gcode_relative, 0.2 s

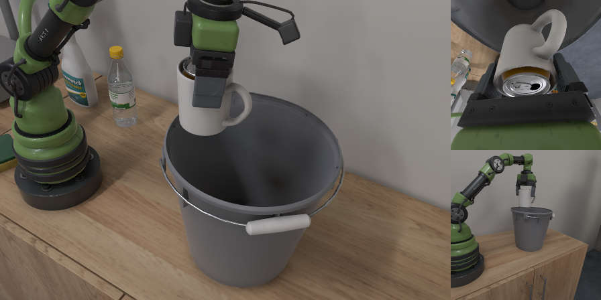R 275 -213 360, -10 1 -99, -13 -99 0, 79. Camera 165 -679 651, 23 72 -66, 96 -26 6

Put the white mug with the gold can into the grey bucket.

G91 G1 X10.3 Y-5.9 Z-18.7 A0.0 B0.0 C0.0 S71.0
